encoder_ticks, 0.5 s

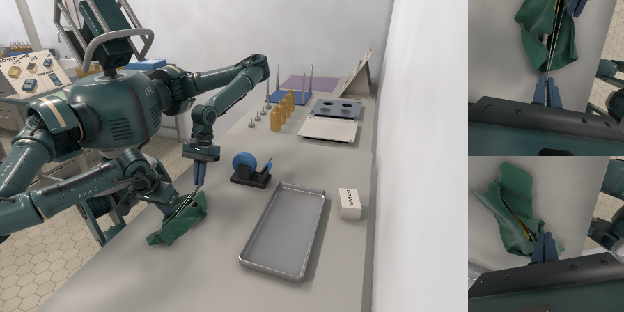R joints 73 50 -76 125 93 -77 -33, 339 -98 910, -10 37 -92, -96 -26 0, 2. L joints 107 39 -110 134 -94 55 21, 323 49 920, 9 -33 -94, -97 -26 0, 4. Torso joints 354. Base. Camera 933 -485 1440, -57 67 -48, 77 63 -5
2874,2621,1183,3474,3111,1168,1675,2,3264,2486,795,3569,976,2677,2283,4,354,0,0,2048

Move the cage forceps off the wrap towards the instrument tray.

2874,2621,1183,3474,3111,1167,1675,3,3276,2559,789,3606,990,2689,2241,2,354,0,0,2048
